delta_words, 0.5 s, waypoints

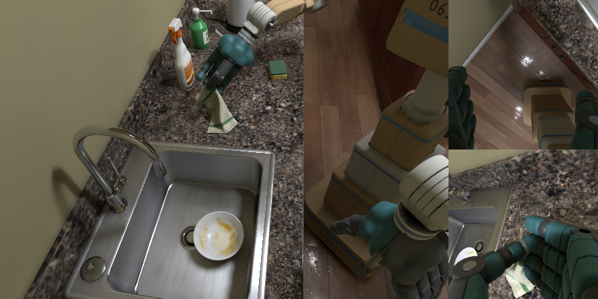R -97 639 833, -67 66 -33, -3 42 91, 0, tips 0 -11 176, 43 13 182, 14 13 182, -14 13 182, -43 13 182. L 254 614 200, 0 100 0, -58 0 82, 156, tips 0 97 180, 43 -93 183, 14 -93 183, -14 -93 183, -43 -93 183. Camera 1650, -6 77 64, 100 8 0

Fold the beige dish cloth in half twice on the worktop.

R right 8 down 31 away 40 tipnear 1 cw 3 tipright 3t500510495i500495498m500495498r500495498l500495498 L right 0 tipaway 0
